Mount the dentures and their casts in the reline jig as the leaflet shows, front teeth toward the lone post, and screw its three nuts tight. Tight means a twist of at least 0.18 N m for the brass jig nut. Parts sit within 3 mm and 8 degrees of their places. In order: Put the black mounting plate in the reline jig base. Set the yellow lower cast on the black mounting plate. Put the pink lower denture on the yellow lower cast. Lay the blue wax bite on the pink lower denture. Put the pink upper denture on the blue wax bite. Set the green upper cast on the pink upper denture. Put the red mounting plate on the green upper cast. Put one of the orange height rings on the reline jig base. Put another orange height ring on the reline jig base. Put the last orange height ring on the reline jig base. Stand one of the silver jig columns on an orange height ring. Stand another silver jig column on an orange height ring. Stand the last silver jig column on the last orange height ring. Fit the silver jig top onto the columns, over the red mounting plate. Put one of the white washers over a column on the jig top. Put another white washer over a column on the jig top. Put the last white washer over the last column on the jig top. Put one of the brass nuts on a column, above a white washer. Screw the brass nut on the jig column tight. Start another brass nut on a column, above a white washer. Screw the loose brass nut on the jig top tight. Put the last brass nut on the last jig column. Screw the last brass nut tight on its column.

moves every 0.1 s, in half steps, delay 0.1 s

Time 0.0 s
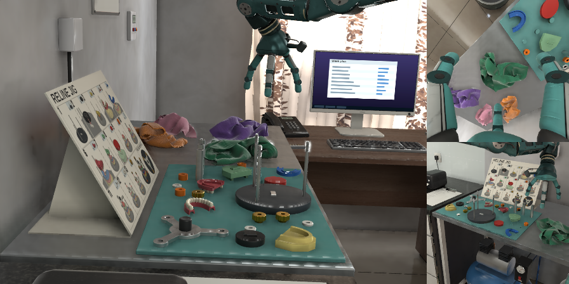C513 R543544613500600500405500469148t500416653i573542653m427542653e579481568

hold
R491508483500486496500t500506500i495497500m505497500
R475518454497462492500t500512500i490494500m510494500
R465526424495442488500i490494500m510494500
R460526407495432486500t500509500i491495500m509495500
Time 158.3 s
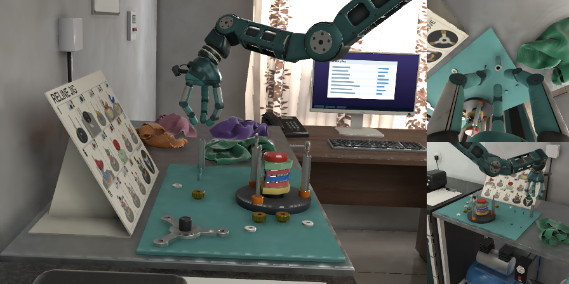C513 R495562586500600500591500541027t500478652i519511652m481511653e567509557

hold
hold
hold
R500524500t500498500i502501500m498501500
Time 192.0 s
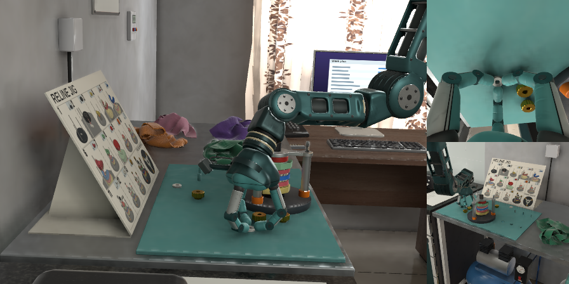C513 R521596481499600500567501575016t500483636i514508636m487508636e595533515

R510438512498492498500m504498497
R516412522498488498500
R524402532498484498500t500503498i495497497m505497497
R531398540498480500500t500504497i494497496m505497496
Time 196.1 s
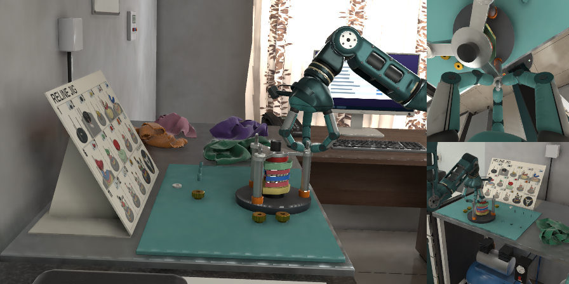C513 R553566523500600500591500541018t500482636i515509636m486508636e629536522

Rt500494500i505503500m494504500
hold
hold
hold
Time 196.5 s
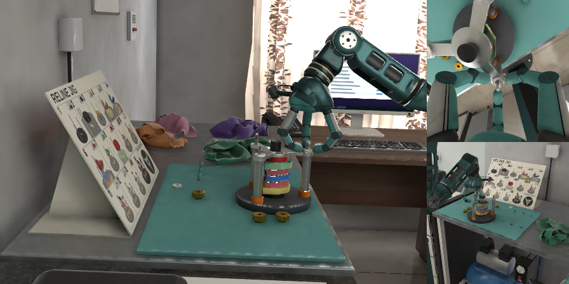C513 R553566523500600500591500541030t500476636i520512636m480512636e629536522

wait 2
R500486500500498500500
R500460500500496500500
R488436504500484500500
R470420508500466500500
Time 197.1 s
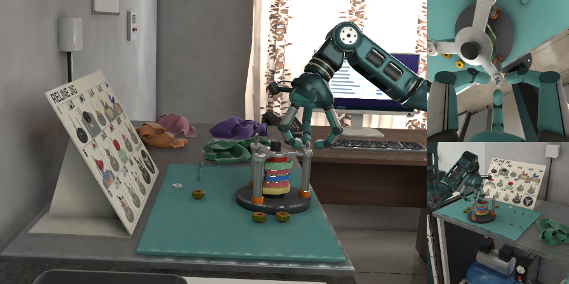C513 R553562523499600500591500542032t500476636i521512636m479512636e627536522

R444436517500472498500
R418474527500500498500
R404504531500522498500
R400512531500528500500
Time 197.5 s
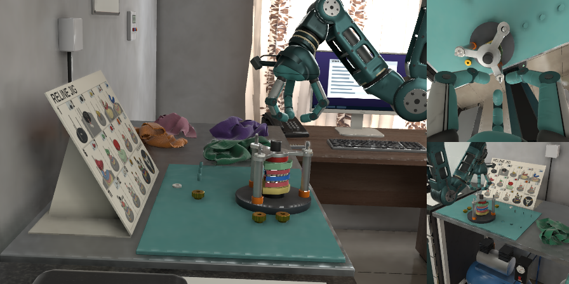C513 R542550526500600500584500554032t500476636i521512636m479512636e606536526

R400512529500530502500
R400514531500530502500
R398514532502528502500
R396514534502528502500
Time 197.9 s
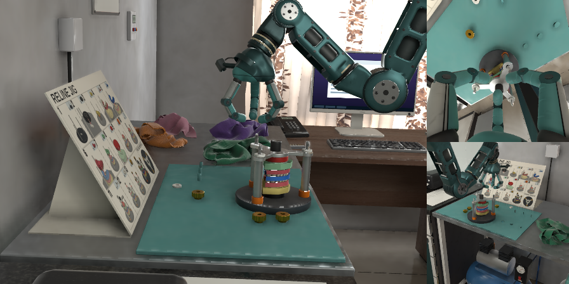C513 R521553533501600500594500535032t500476636i521512636m479512636e591532529

R398522531500526502500
R404532529500524502500
R412548527502522502500
R424564523502520504500
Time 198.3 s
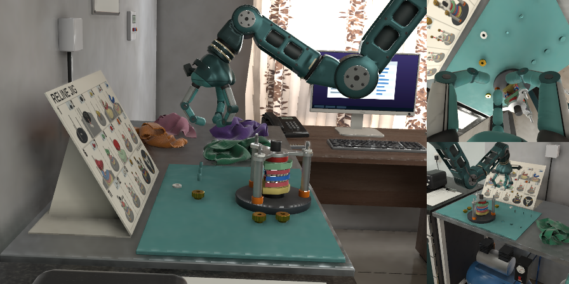C513 R499558539501600499599499516032t500476636i521512636m479512636e576524531

R436582519500516504500
R448594515500512504500
R462592513502510502500
R476580510502508502500
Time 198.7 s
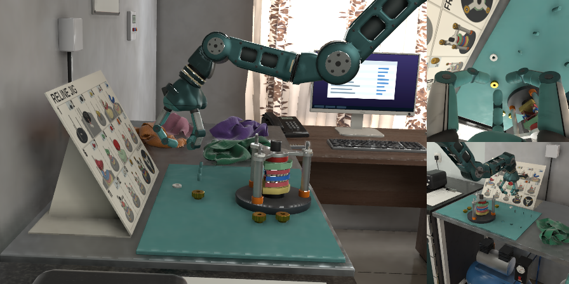C513 R485574544501600499600499504032t500476636i521512636m479512636e567518533

R488556506
R498526502
R500506500
hold
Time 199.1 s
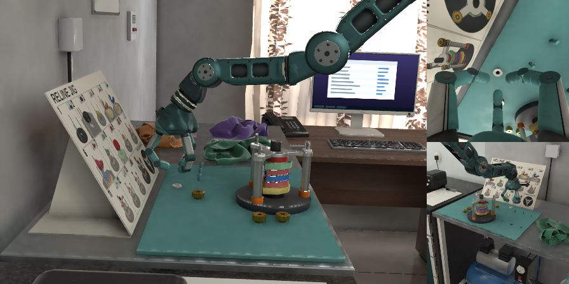C513 R482586545501600500600499501032t500476636i521512636m479512636e562514534

hold
R500522500
R500544498
R500548498
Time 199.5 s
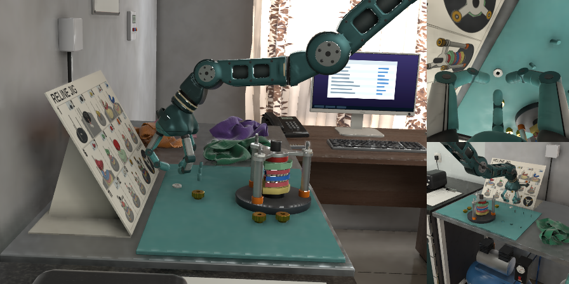C513 R482588545500600500600500501032t500476636i521512636m479512636e562513534

R500540498
R500524500
hold
hold
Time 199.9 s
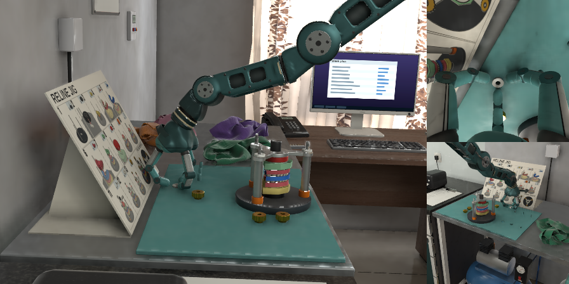C513 R482596545500600500600500501032t500476636i521512636m479512636e557508535

hold
R502500500
hold
R502500498
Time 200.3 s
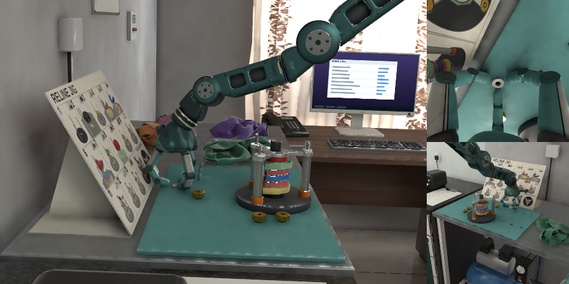C513 R482596545500600500600500501032t500476636i521512636m479512636e557508535

hold
hold
hold
Rt500506500i496497500m505497500
Rt500511500i491495500m510495500
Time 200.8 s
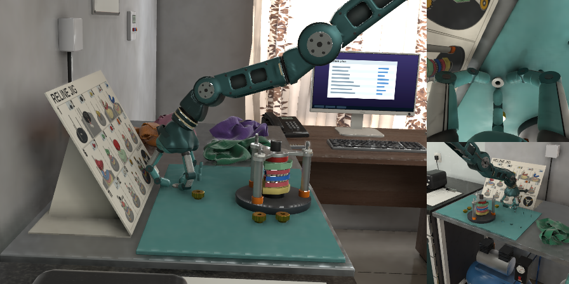C513 R482596544500600500600500501032t500476636i521512636m479512636e558509534

Rt500502500i498499499m502499499
Rt500500501i499500500m501499500
Rt500498500i499500500m501500500
Rt500502499i496498499m505497499
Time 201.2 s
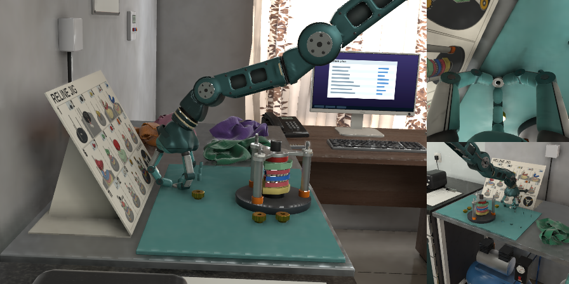C513 R482596544500600500600500501022t500481637i517510636m484510636e558509534

Rt500504497i493496496m507496496
Rt500504500i497498500m503498500
Rt500500501i500500501m500500501
Rt500502500i497498499m503498499
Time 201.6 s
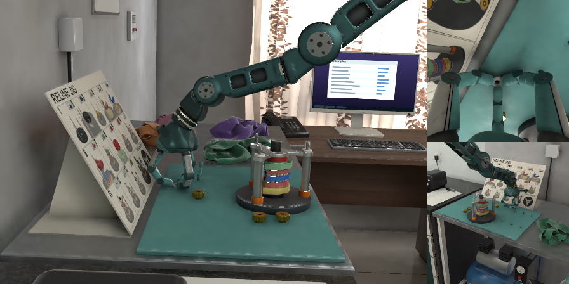C513 R482596544500600500600500501016t500483636i514508636m487508636e558509534

Rt500502498i496498497m504498497
hold
hold
Rt500503498i495497497m505497497
Rt500504498i494497496
Rm506497496
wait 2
R506480500500498500500
R512456498500496500500
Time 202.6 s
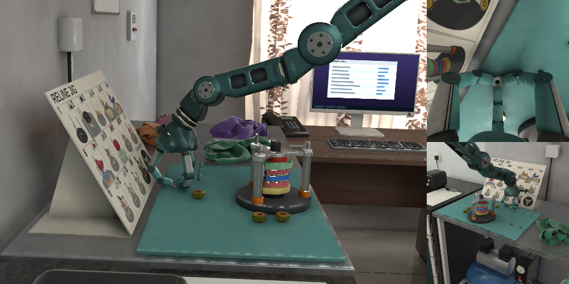C513 R482596544500600500600500501016t500483636i514508636m487508636e558509534

R522436496500492502500
R534426495498488500500
R548420493498484500500
R558416489500480500500
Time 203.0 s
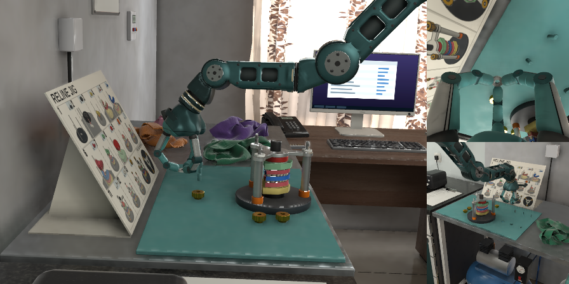C513 R487584544499600500600501507016t500483636i514508636m487508636e569519533

R570418487500476498500
R578422485500474498500
R586430485500472498500
R596444485500468498500
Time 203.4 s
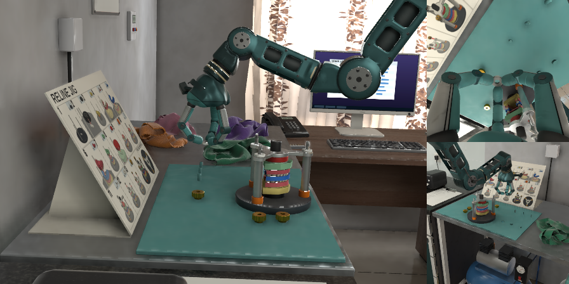C513 R501567541499600500597501523016t500483636i514508636m487508636e581527532

R600456485500466496500
R590468487500470496500
R570480489500476498500
R538492493500486498500
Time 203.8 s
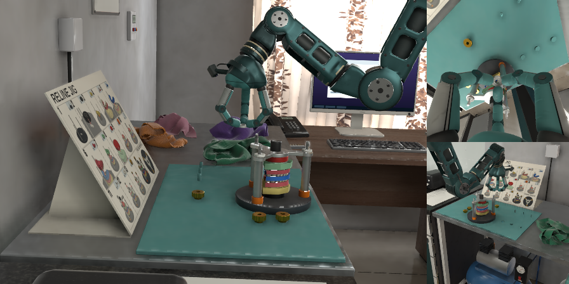C513 R522556538499600500590501544016t500482636i514508636m487507636e593532531

R512498498
hold
hold
R502516502
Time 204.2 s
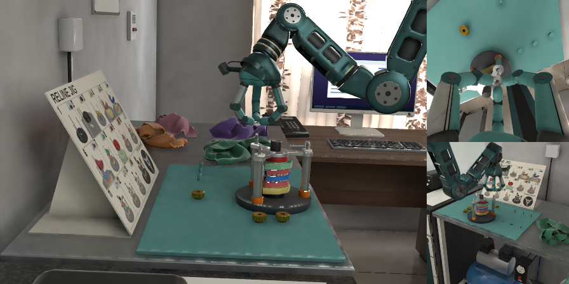C513 R527555537499600500587500550016t500482636i514508636m487507636e596533530

R506530502
R504530502
R502522502
R500522500
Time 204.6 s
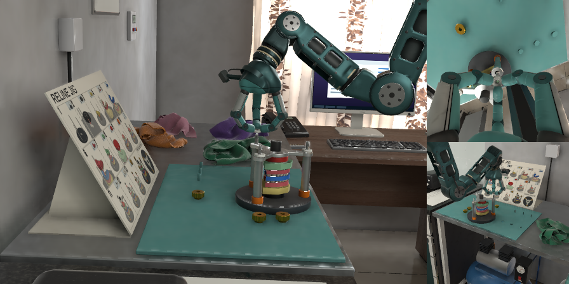C513 R527560537500600500587500550016t500482636i514508636m487507636e598534530

R500524500
R498522500m504498498
R498518500
R498512500
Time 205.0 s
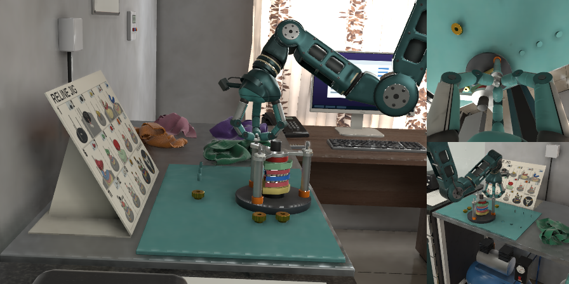C513 R527565538500600500587500550015t500483636i514508636m487507636e600534529

hold
hold
Rt500503498i496497497m504498498
Rt500501499i499499499m501499499
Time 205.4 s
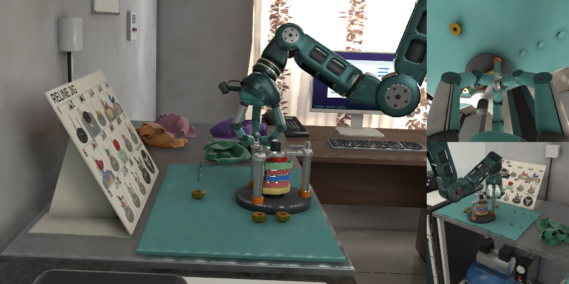C513 R527566538500600500587500550016t500483636i514508636m487508636e601534529

Rt500499500i501500500m499500500
Rt500498500i501501500m499501500
Rt500497500i502501500m498501500
Rt500497500i503502500m497502500
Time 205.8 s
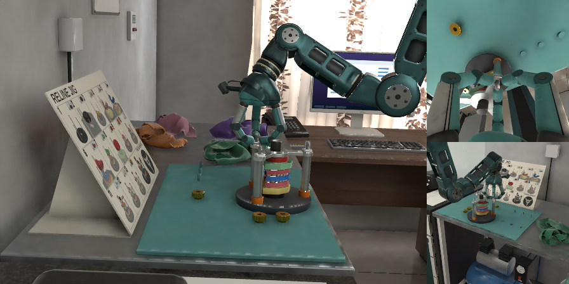C513 R527566538500600500587500550017t500482636i514508636m486508636e601534529

Rt500494500i506504500m493504500
hold
hold
hold
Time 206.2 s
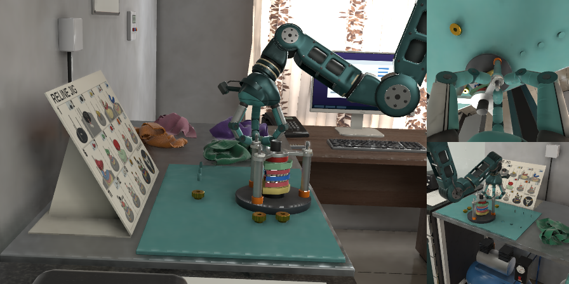C513 R527566538500600500587500550029t500476636i519511636m481511636e601534529

R500496500m499501500
R500482500
R498464500500496500500
R486450494500482500500i500500501
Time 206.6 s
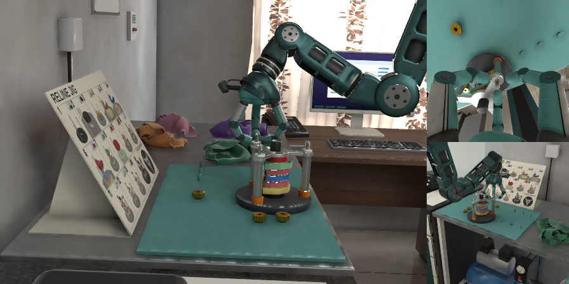C513 R527565538500600500587500550032t500475636i521512636m479512636e600534529

R474444490500468500500
R466452489500464500500
R468466488500466498500
R482482492500478498500
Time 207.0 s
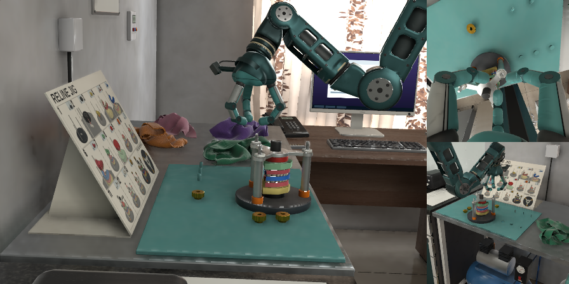C513 R523554536499600501576500566033t500475636i521512637m479512636e590531532

hold
hold
R502500500
hold
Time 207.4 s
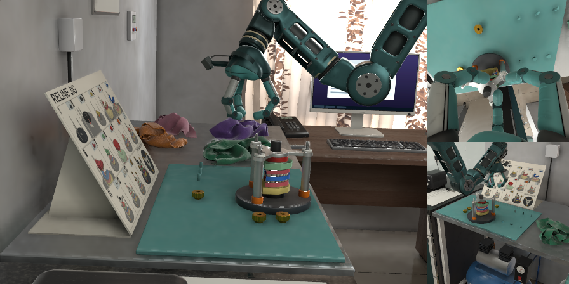C513 R520552535500600501569500573033t500475636i521512637m479512636e586529533

hold
R498502500
hold
hold
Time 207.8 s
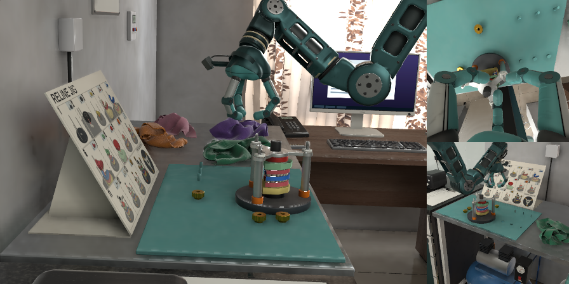C513 R520552535500600500569500572033t500475636i521512637m479512636e586529533

hold
Rt500498503i502501502m498501503
Rt500487511i513507511m487507512
Rt500464517i532518517m469518517
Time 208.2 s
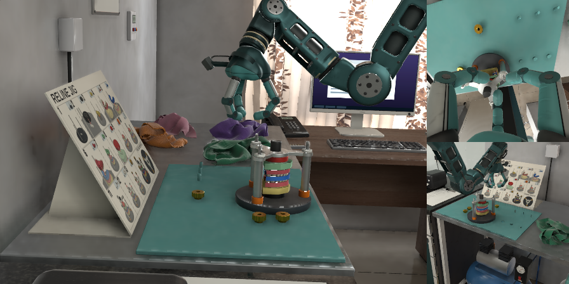C513 R520552535500600500569500572033t500474637i521512637m478512637e586529533

Rt500450514i543525514m458524514
Rt500460506i539522505m461522505
Rt500473499i525514499m475514499
hold
